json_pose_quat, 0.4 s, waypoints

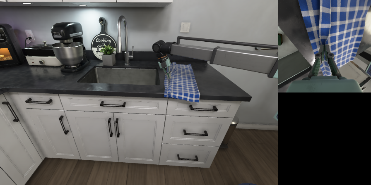R 554 632 943, -9 -40 -91, -24 -88 40, 2. Base. Camera -341 804 1314, 87 5 -50, 6 -100 1
{"arm": {"position": [0.554, 0.632, 0.943], "rotation": [0.206, 0.970, -0.126, -0.018], "gripper": 0.002}, "base": [0.000, 0.000, 0.000]}

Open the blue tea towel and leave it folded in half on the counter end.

{"arm": {"position": [0.554, 0.628, 0.938], "rotation": [0.063, 0.990, -0.129, 0.000], "gripper": 0.005}}
